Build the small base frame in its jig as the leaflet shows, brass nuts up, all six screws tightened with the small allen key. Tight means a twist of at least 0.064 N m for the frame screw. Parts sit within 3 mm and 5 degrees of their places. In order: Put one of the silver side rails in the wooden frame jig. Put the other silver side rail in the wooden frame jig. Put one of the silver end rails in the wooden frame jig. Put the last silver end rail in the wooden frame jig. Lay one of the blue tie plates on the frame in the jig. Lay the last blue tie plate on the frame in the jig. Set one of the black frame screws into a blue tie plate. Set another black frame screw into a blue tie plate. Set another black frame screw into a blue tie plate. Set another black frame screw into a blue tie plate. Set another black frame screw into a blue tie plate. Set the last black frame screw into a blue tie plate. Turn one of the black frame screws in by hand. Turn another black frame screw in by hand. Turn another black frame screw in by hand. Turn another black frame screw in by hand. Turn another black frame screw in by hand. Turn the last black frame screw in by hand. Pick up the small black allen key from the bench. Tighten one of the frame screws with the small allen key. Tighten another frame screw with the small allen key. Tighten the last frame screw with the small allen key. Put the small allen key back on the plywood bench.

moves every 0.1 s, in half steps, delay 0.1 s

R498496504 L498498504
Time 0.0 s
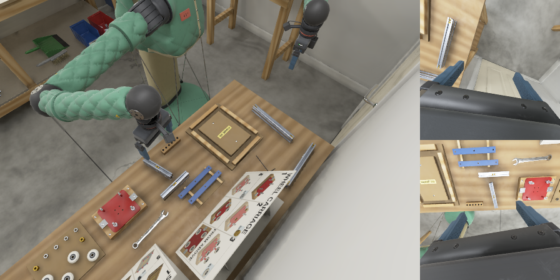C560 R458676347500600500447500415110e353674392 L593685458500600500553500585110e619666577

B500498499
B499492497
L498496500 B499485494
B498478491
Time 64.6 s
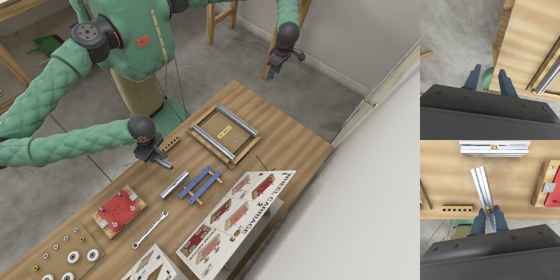C560 R446719355500600500453500412020e321681342 L574707457500600500432500426040e588671581

R558486573500456500500
R564484581500450500500
R569482584500448500500e613514472
R569484584500448500500e615512476
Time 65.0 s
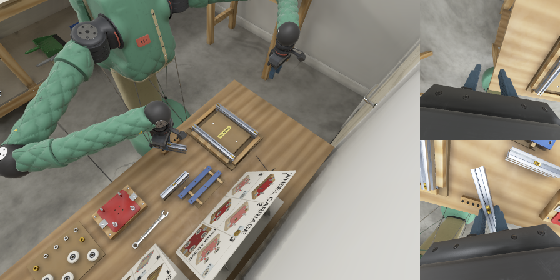C560 R459717369500600500485500401020e337684336 L574707457500600500432500426040e588671581

R567490585500446500500e617516482
R565494585500446500500e620516488
R567500585500446498500e622518493
R566502581500448498500e616518498
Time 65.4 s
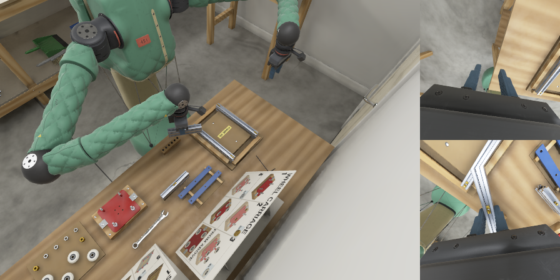C560 R473715387499600499524500403020e360686332 L574707457500600500432500426040e588671581

R564504581502450500500e616514504
R565506583502450500500e614484506
R558508575500452498500e599476507
R552506565500458498500
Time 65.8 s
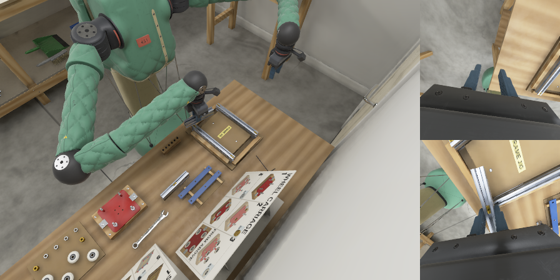C560 R488717403499600500558500418020e384686332 L575707457499600500432500426040e588671581

R537508548500470498500
R524510531500480500500
R509510514502490500500
R500508504
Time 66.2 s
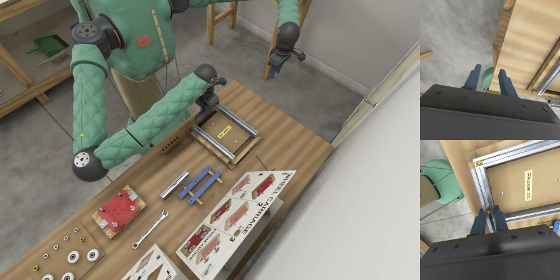C560 R495720413500600500573500432020e399686334 L575707457499600500432500426040e588671581

R496504500500500498500
R496502500
hold
hold
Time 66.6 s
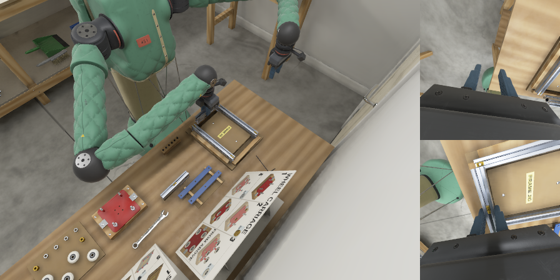C560 R495721413500600500574500432020e400687334 L575707457500600500432500426040e588671581

hold
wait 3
R496496498
R496496496
hold
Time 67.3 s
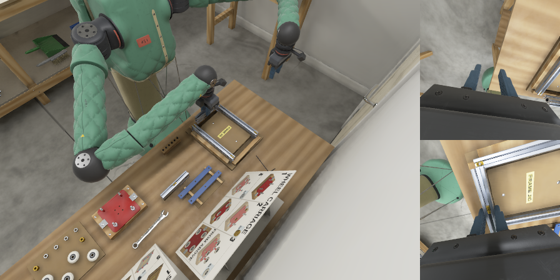C560 R495721412500600500573500432020e399687334 L575707457499600500432500426040e588671581

hold
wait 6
R496500502502500498500
R496504502504498498500
R496506502504498498500
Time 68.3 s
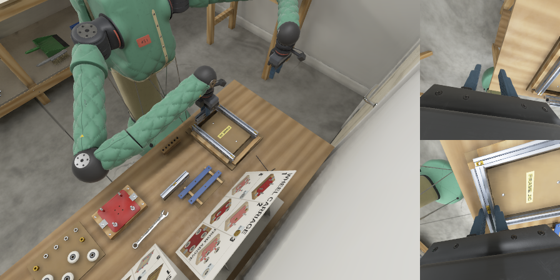C560 R495722412501600501574500432020e399687334 L575707457499600500432500426040e588671581

R498504500502500498500
R498504500
R496504500
R496504500
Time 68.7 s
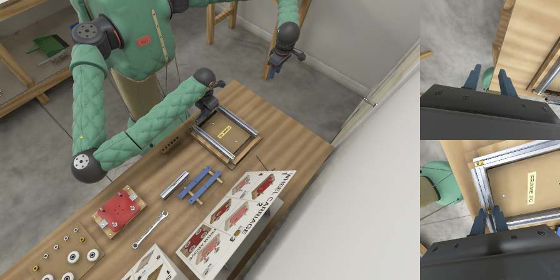C560 R495723412502600502574500432020e397688334 L575707457499600500432500426040e588671581

R496504500498500502500
R498506500496500502500
R498508500496500502500
R498512500
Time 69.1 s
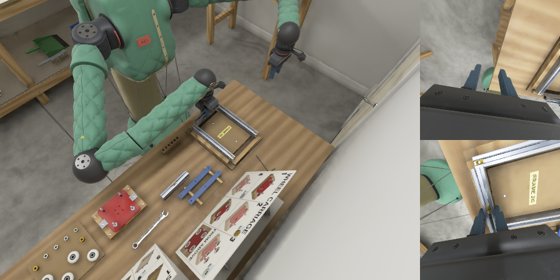C560 R495725412500600500574500433020e398689334 L575707457499600500432500426040e588671581

R498516500
R498520500
R496522500
R496518500
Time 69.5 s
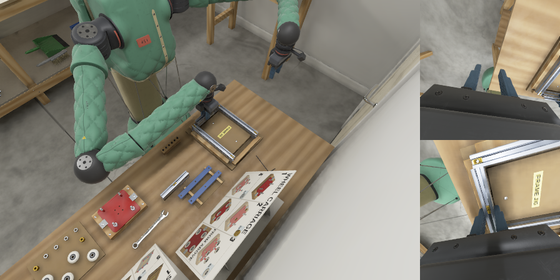C560 R495729412500600500574500432020e398691334 L575707457500600500432500426040e588671581

R496514500
R496512502
R496508502
R496504502
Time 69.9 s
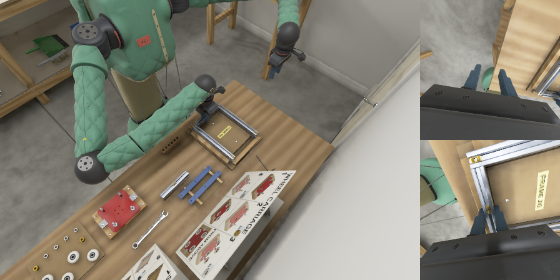C560 R495733412500600499574499432020e398693335 L575707457499600500432500426040e588671581

R496502502
hold
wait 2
R496500502502500500520
hold
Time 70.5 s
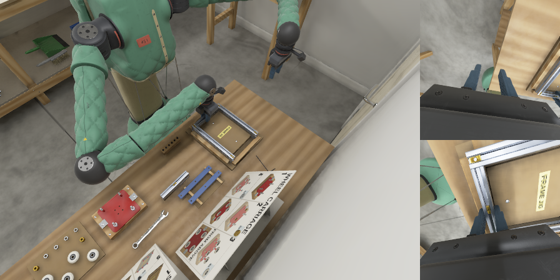C560 R495734412500600499574499432020e398693335 L575707457499600500432500426040e588671581

hold
hold
R498492500
R498484500
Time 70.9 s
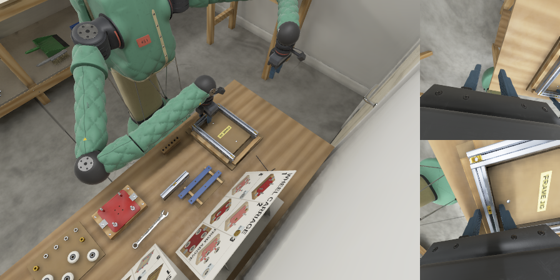C560 R495734413500600500574500432040e397694335 L575707458500600500432500426040e588671581

R496472498
R494460494
R489452481
R484454461
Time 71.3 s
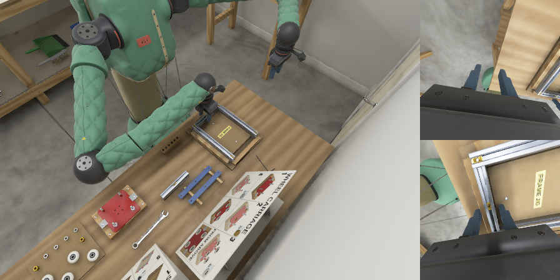C560 R495729412500600500574500432040e397692334 L575707457499600500432500426040e588671581

R477464439e447474489
R468474420
R463480408
R463484402
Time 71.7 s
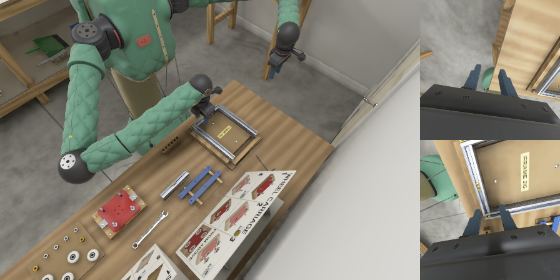C560 R490721400500600500574500432040e386686332 L575707457499600500432500426040e588671581

R463486400
R463488402
R463490402498498500500
R463490400e434490504
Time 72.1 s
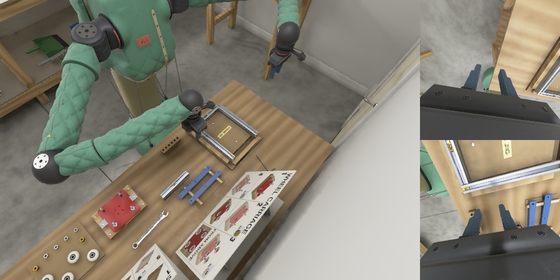C560 R483719380500600501574500432040e368684331 L574707457500600500432500426040e588671582

R463492404e442490505
R463496400e446492507
R463498402
R465498404
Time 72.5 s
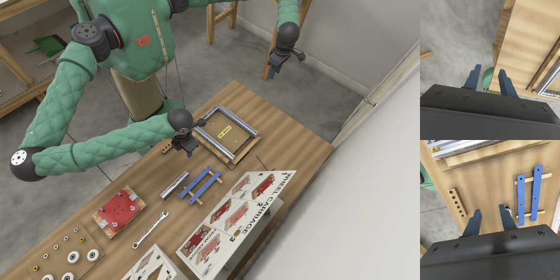C560 R475718358500600500574500433040e352682333 L574707457500600500432500426040e588671581

R465498408
R467498416
R474502433
R481504453
